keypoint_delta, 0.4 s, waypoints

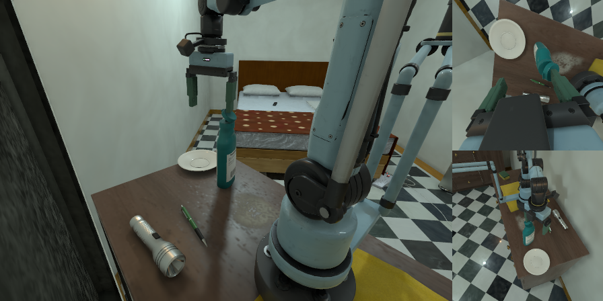R -38 137 537, -3 100 1, 93 3 -37, 94. Camera 372, 1 45 89, 100 -1 0

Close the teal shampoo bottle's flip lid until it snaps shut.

R486520506506505497506497497
